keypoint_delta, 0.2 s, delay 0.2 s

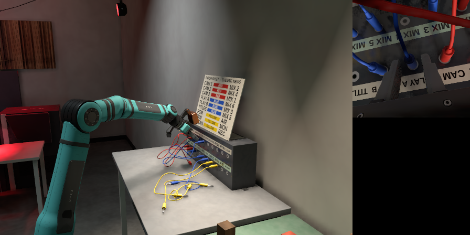R 103 439 1544, 68 69 25, -34 0 94, 31. Camera 604, 0 20 98, 100 1 0

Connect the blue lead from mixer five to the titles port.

R503502501490501525509501474
